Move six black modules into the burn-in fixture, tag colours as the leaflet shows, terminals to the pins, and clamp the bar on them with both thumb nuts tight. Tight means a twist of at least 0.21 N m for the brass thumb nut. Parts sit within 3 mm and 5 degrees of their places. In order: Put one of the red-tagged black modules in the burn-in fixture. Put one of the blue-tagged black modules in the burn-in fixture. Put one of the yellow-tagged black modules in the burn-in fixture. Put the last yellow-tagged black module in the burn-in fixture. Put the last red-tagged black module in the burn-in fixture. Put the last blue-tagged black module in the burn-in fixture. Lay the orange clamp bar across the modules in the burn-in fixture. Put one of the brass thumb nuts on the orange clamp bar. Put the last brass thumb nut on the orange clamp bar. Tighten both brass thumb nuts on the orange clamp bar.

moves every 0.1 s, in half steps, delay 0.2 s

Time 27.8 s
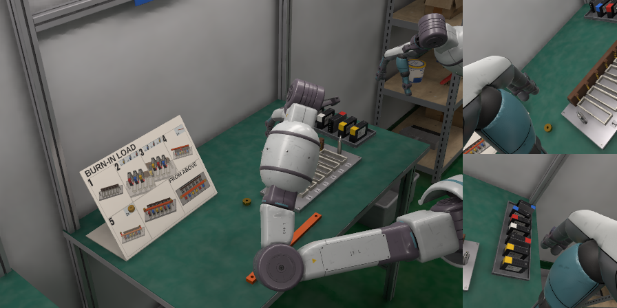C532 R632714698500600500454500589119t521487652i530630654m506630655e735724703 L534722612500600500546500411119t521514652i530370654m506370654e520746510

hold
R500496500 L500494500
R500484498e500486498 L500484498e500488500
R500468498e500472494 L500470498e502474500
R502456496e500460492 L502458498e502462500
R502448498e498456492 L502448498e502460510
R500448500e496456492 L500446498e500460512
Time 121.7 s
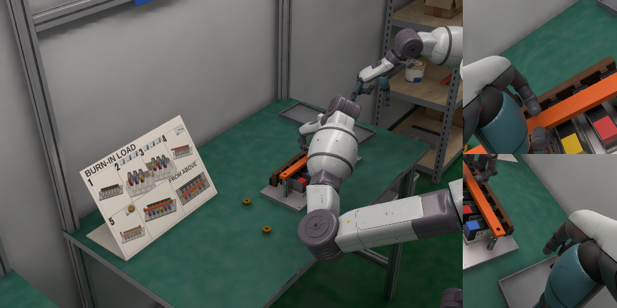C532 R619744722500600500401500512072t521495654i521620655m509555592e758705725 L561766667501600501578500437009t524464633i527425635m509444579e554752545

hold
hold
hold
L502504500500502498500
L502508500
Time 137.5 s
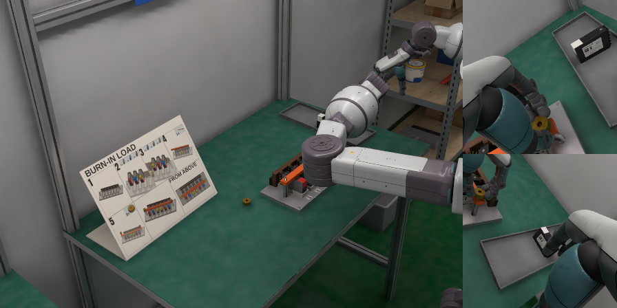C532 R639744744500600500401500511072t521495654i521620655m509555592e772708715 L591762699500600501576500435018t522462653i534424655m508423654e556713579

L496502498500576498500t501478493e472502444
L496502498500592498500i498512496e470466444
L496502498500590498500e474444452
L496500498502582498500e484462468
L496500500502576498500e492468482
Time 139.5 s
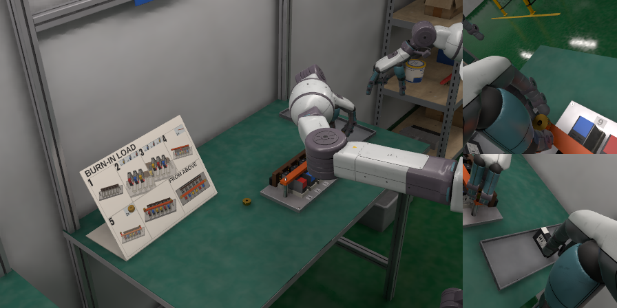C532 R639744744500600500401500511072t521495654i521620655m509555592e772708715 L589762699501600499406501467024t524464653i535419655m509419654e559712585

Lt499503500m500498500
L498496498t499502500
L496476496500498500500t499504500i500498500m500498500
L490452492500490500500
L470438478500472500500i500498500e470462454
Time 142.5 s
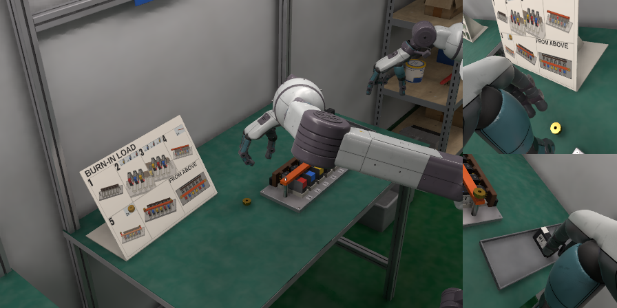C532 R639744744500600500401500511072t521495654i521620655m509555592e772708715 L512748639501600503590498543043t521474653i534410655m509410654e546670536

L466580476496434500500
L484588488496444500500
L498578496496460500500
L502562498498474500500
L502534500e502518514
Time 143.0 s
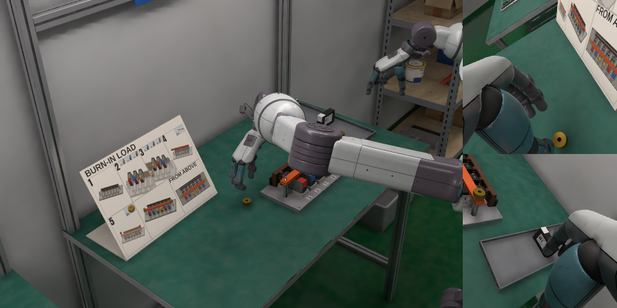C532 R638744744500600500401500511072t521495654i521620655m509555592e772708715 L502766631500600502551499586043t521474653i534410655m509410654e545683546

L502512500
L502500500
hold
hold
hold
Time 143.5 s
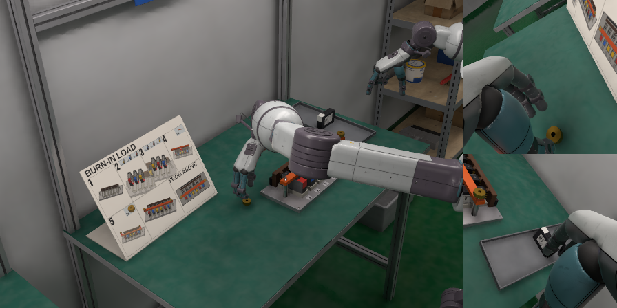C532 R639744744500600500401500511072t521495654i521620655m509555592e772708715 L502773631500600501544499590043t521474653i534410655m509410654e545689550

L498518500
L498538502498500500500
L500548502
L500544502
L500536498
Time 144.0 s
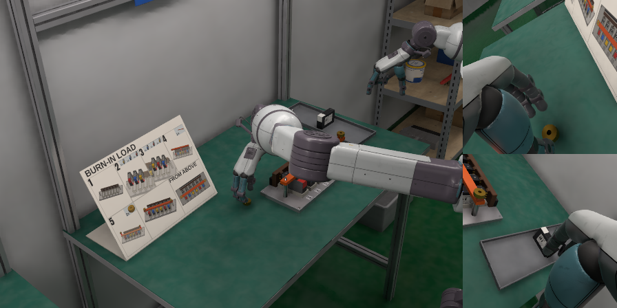C532 R639744744500600500401500511072t521495654i521620655m509555592e772708715 L502778631500600500544500590043t521474653i534410655m509410654e545691551

L500524498
L500514500e500504506
Le500500506
L500502500
hold
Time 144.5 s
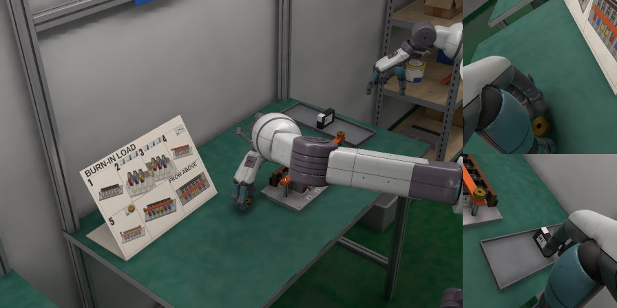C532 R639744744500600500401500511072t521495654i521620655m509555592e772708715 L502785631500600500544500590043t521474653i534410655m509410654e545696552

hold
Lt500498500i500502500m500501500
Lt500494500i500506500m500505500
Lt500491500i500509500m500508500
Lt500490500i500510500m500510500
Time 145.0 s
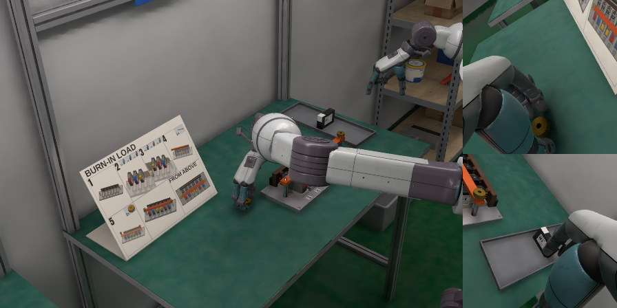C532 R639744744500600500401500511072t521495654i521620655m509555592e772708715 L502785631500600500544500590041t521473653i534411655m509410654e545696552

Lt500490500i500506500m500510500
Lt500497500i500506500m500505500
Lt500501500i500501500m501500500
Lt500496498i499503499m500502498
Lt501489497i499504498m500504498
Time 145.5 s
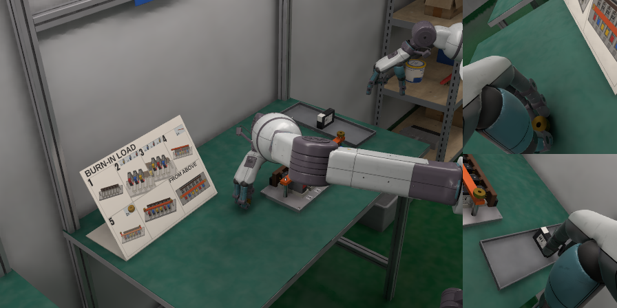C532 R639744744500600500401500511072t521495654i521620655m509555592e772708715 L502785631500600500544500590021t521464654i534423655m509421655e545696552

Lt501491498
Lt501491498i500504499m500505499
hold
hold
hold
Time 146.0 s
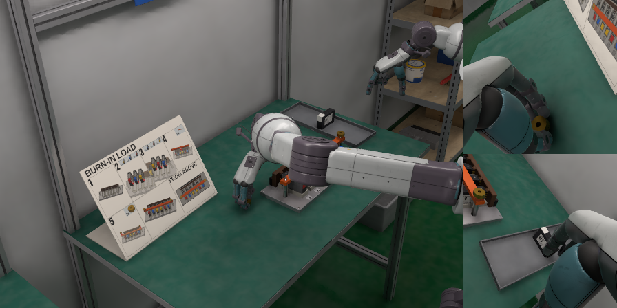C532 R639744744500600500401500511072t521495654i521620655m509555592e772708715 L502785631500600500544500590019t522462653i534424654m509421654e545696552

L500496500
L500490500
L500480500
L500474500
L500468500
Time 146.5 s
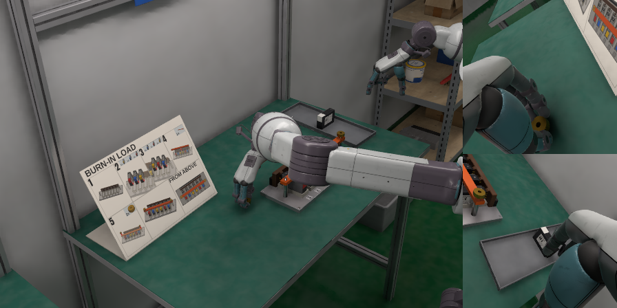C532 R639744744500600500401500511072t521495654i521620655m509555592e772708715 L502784631500600500544500590019t522462653i534424654m509421655e545695552

L500466500e502474496
L500470500
L502478500
L500488500
hold
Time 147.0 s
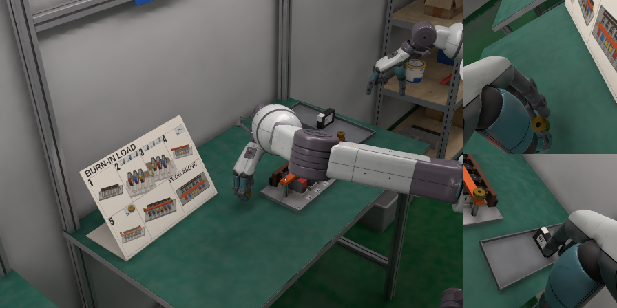C532 R639744744500600500401500511072t521495654i521620655m509555592e772708715 L502776631500600500544500590019t522462653i534424654m509421655e545690551

L500500500
hold
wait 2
L518488502500504500500
L538478504500510500500
L556466508500520500500
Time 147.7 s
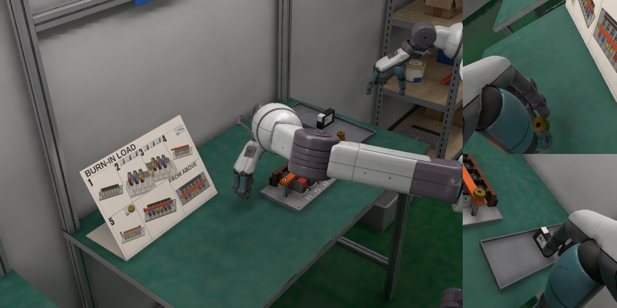C532 R639744744500600500401500511072t521495654i521620655m509555592e772708715 L502775631500600500544500590019t522462653i534424654m509421655e545690551

L568460510500530498500i499503499m499505498e500462480
L576454510500536498500t501490497i499504499m499506497e508432484
L580454510500538498500t501489497e514418490
L580458510500534498500t501488496i499505498m500507497e512436488
L572468508500528498500t500488497e508462492
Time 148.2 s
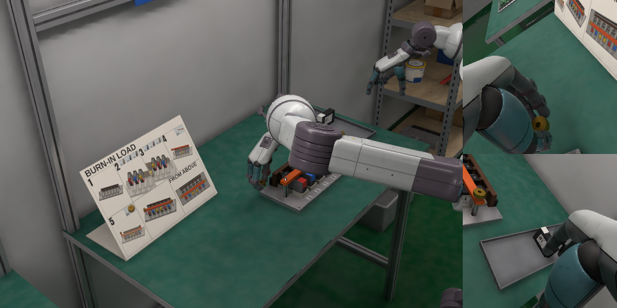C532 R638744744500600500401500511072t521495654i521620655m509555592e772708715 L517766633500600500562500579019t522462653i534424654m509422654e545680546

L558484506498518498500
L540496504
L522504502500502498500t500490498i499503500m500506498
Lt500493498i500502500m500505498
hold
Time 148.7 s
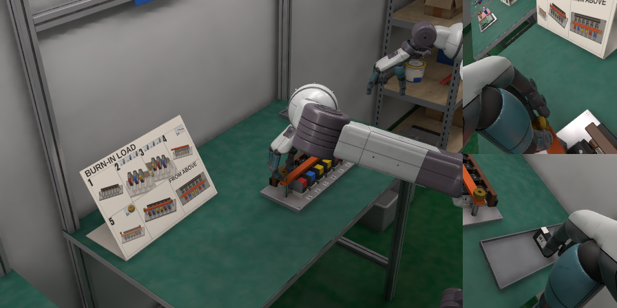C532 R639744744500600500401500511072t521495654i521620655m509555592e772708715 L534760635500600500577501564018t522462653i534424654m509422654e547670545

hold
L502502502
L504504502500502500500
L502506502
L500506500
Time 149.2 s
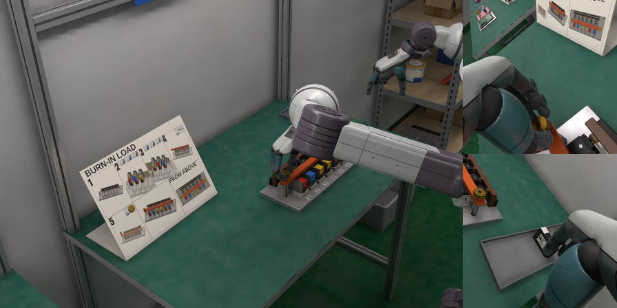C532 R639744744500600500401500511072t521495654i521620655m509555592e772708715 L535760636500600500577500564019t522462653i534424655m509422654e547671545

L500506500
L500508500
L500506500
L500506500
hold
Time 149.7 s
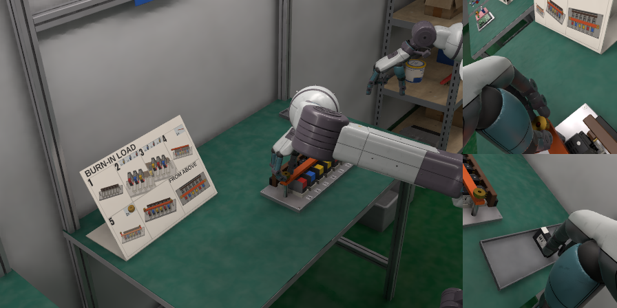C532 R639744744500600500401500511072t521495654i521620655m509555592e772708715 L535762636500600500578500563019t522462653i534424655m509421654e547672546

hold
Lt499491498i499503499
Lt499489498i499504499m500506498
Lt500488497i499505499m500507498
Rt500499500i502502500m499500506
Rt500497500i505505500m499502525
Rt500494499i508507499m498527550
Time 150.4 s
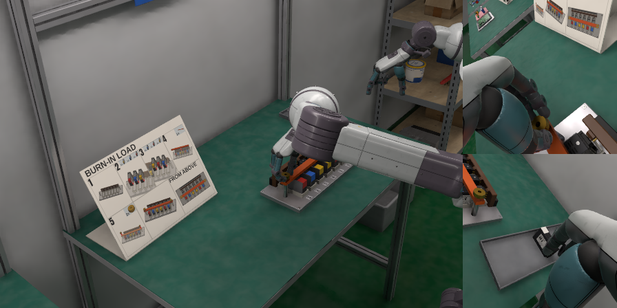C532 R639744744500600500401500511072t521495654i521620655m509555593e772708715 L535762636500600500578500563018t522461653i534424655m509421654e547672546

Rt500493499i508507499m500566552
Rt500495498i507505499m502563531
Rt500497499i504502500m503537508
Rt500498500m501519500
hold
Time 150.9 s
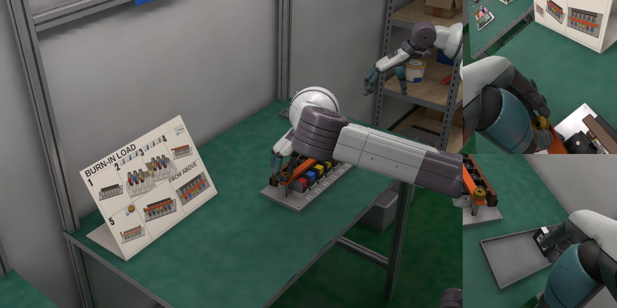C532 R639744744500600500401500511115t521487652i533630654m508617655e772708715 L535762636500600500578500563018t522461653i534424655m509421654e547672546

hold
R486502488500484500500t500502501i500496501m500498500
R470506476500466500500t500505501i500492501m500493500
R458510466500450500500t500508502i500490501m500490500
R456510462500438500500t500510501i500491500m500489500
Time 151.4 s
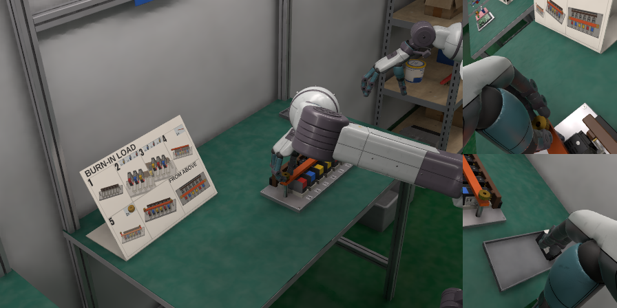C532 R637744742500600500400500504119t521487652i533627654m509628655e771708715 L535762636500600500578500563018t522461653i534424655m509421654e547672546

R456510460500428500500t500511501i500491500m500489500
R456510462498422500500t500508500i500490500m500489500
R456508464498420498500i500490500m500490500
R458508466498420498500t500502498i500490500m500490500
R462508468498420498500t500506500i500490500m500489500
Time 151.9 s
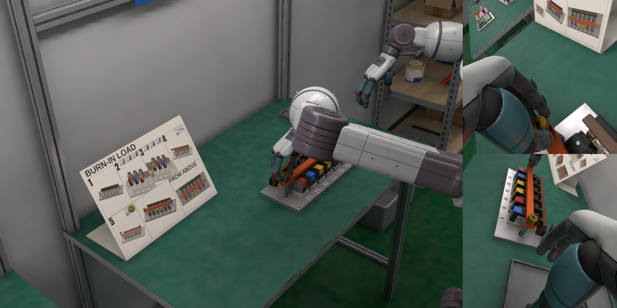C532 R626747732500600500416500445087t521502654i533610655m509610655e756705726 L535762636500600500578500563018t522461653i534424655m509421654e547672546

R464508468500420498500t500509500i500489500m500489500
R464506470500420498500t500510500i500489500m500489500
R464506470500420498500t500510500i500495500m500495500e390484534
R464506468500420498500t500510500i500496500m500496500e388480525
R464506468500420498500t500511500e388480521
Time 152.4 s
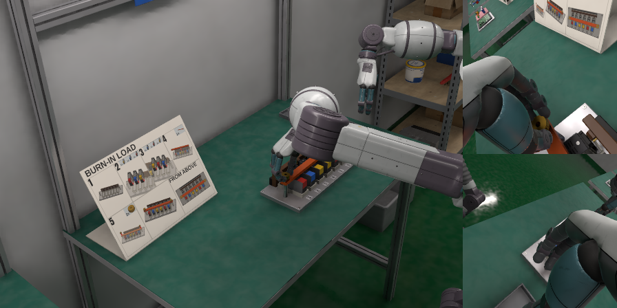C532 R616749723499600500474500403060t521512653i533593655m509593655e731702736 L535762636500600500578500563018t522461653i534424655m509421654e547672546

R462508468500420498500t500500499i500497500e386482515 Lt499491497i499503498
R462508468502420498500t500505499i500495499m500496499 Lt499490497i499504498
R460506466502420498500t500502500i500500499m501500500 Lt499489497m499508497
R460508464502420498500t500505500m500501500 Li499504499
R458508464502420498500t500504500i501500500m500499500e394490494
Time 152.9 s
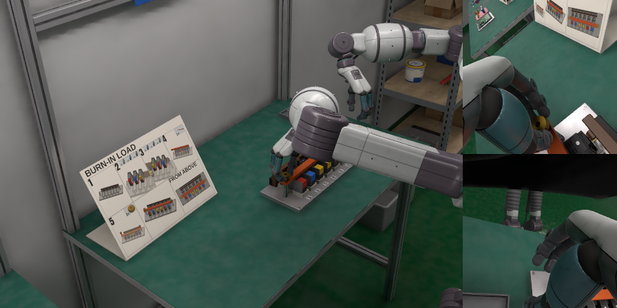C532 R606750715499600499545500411046t521522653i533588654m509588654e703697740 L535762636500600500578500563018t522462653i534424654m509421654e547672546

R456510462502420498500t500509499i500496500m500496499e400486490
R456510460502426498500t500501500i500501500m500501500e406468486
R456510460502436498500e414448480 Le500502502
R460510466504450500500e428444480 Le500500498
R470512472502466500500e448456482
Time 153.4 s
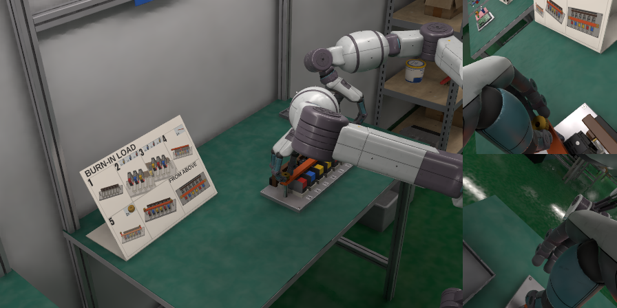C532 R595753704500600499592499461040t522528653i534589654m509589654e676694738 L535763636500600500578500563018t522461653i534424654m509422654e547672546

R484508486502482500500
R494502496
hold
hold
R502512500
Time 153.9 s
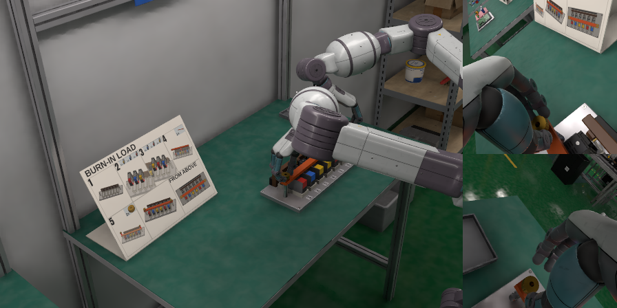C532 R590755700501600500598499482043t521526653i534590654m509590654e664685734 L535763636500600500578500563018t522461653i534425654m509422654e547672546

R504524500498502502500
R506530500
R504526502
R500518500
R500512500
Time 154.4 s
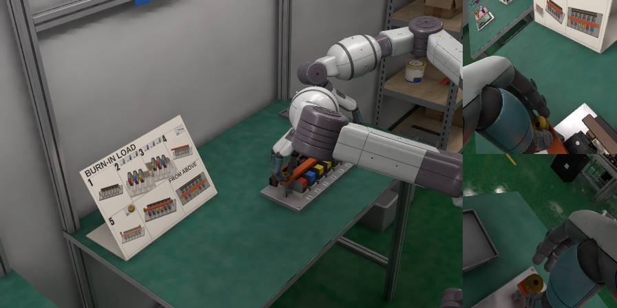C532 R591760700500600499598500481043t521526653i534590654m509590654e665687735 L535763636500600500578500563018t522461653i534425654m509422654e547672546

R500506500
hold
Rt500501500m500499500
Rt500504500i500496500m500495500
Rt500508500i500493500m500492500
Rt500510500i500490500m500490500
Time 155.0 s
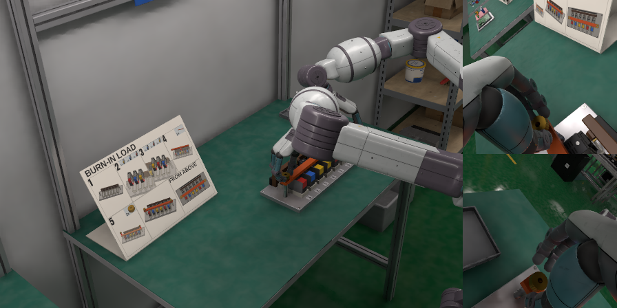C532 R591762700500600499598500481043t521527653i534590654m509590654e665688735 L535763636500600500578500563018t522461653i534425654m509422654e547672546

Rt500510500i500490500m500489500
Rt500501500i500491500m500495500 Lt498489497
Rt500496500i500496500m500496500
Rt500501499i500501500m500499499
Rt501511498i499499499m500495498
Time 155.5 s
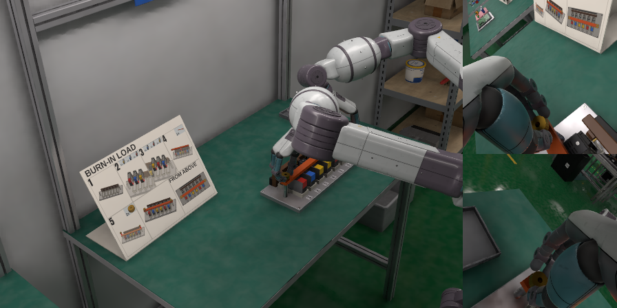C532 R591762700500600499598500481022t521535654i534577654m509577655e665688735 L535763636500600500578500563018t522462653i534425654m509422654e547672546

Rt501518496i499495498m500493497
Rt501514497i499496499m500494498
Rt501515496i500496499m499493497
Rt501517496i499495499m499492497
Rt501519494i499494498m499491496
Rt502521494i499493498m500490496
R502500498500504500500t502522493 L502500498500504500500t499486496i499505499m500509497
R502500498500526500500e510498502 L502498498500526500500t499480494i499507498m500511495
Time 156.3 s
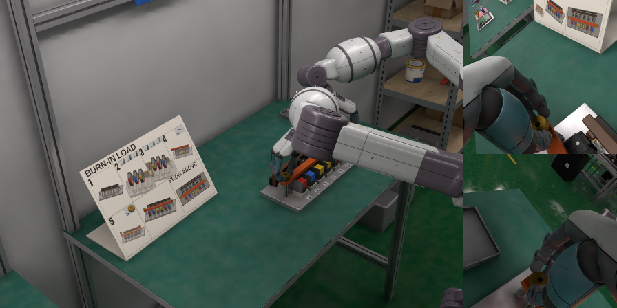C532 R591762700499600499598500481018t522537653i533575654m509575654e665688735 L535763636500600500578500563018t522462653i534425654m509422654e547672546

R502500500500556500500m499490496 L502498500500554500500
R504500500500584500500e544506512 L502498498500582500500t499479493i499508497m499513495e494478428
R504500500500602500500 L502498498502600500500
R502500500498612500500e584514518 L502498496502610500500e493490386
R502500498498614500500 L502498496502610500500i498506498
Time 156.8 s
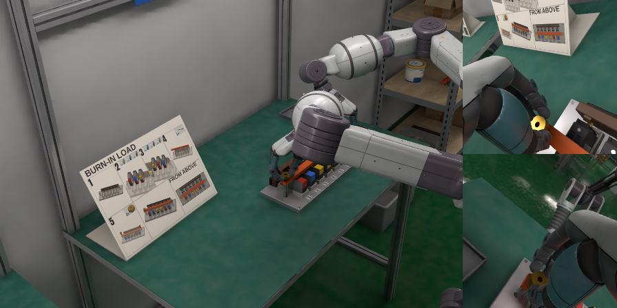C532 R591762700499600501580501440017t522537653i533574654m509575654e670689736 L535763636500600499597500523016t521461653i534426654m508422654e546669538

R502500500498610502500e608514512 L502498496502608500500e499506386
R502500500498606502500 L500498494504604498500
R502498500498594502500 L498496494504590498500e504510414
R502500500498578502500 L498498496504576498500e508492444
R502500500498568504500 L498498496502568498500
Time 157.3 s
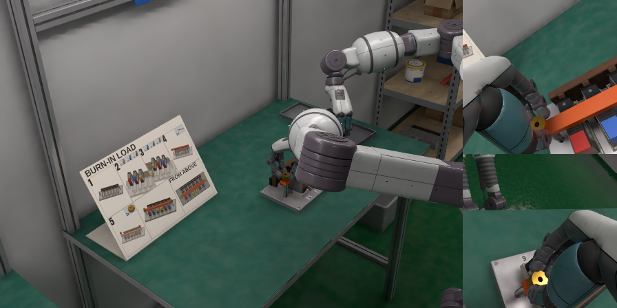C532 R591762700501600501494501400017t521538653i533575654m509575654e693692740 L536763635499600498575499434016t521460652i533426654m508421654e546669512

R502500500498564504500 L498498496502562498500e506492472
R502500500500560502500 L496498498502556498500
R502500500500556502500i498492497 L496498498502554498500e498514488
R502500500500554502500 L496496498502552498500e494528488
R502500500500554502500 L496496500502552498500
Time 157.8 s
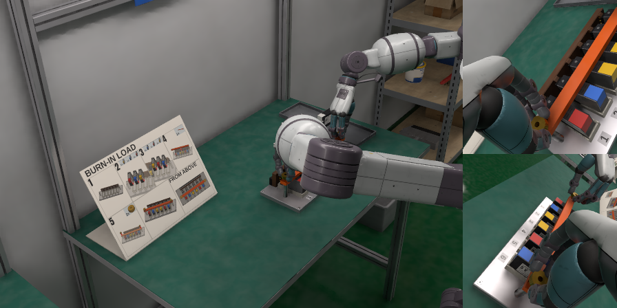C532 R591762700500600501440501420017t521538653i534575654m509576654e712696740 L536763635499600499527499404016t521460652i533426654m508421654e547668503

R502500500500558500500 L496498500500556498500
R502500500500560500500 L496498500500560500500e484576502
R502500500500562502500 L496498500500560500500
R502500500500566502500 L496498502500562498500
R502500500500568500500 L494498502500566498500e488558540
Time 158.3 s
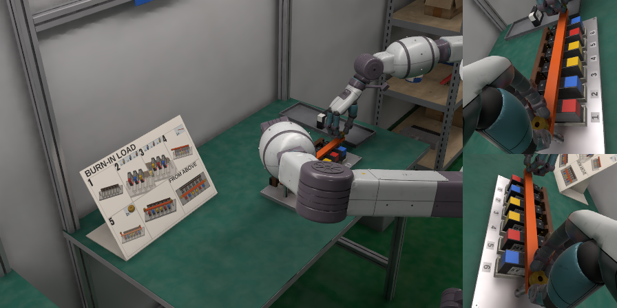C532 R591762700501600500408501460017t521538653i533576654m509576654e722699738 L536763634499600500477500403016t521460652i533426654m508421654e544682501

R502500500500570500500 L494498502500570498500
R502500500502572500500 L496498504500570500500e492532564
R502500500502576500500 L496498504500572500500
R502500500502578500500e452478510 L496498504498576500500e496516586
R502500500502582500500 L496498504498580500500
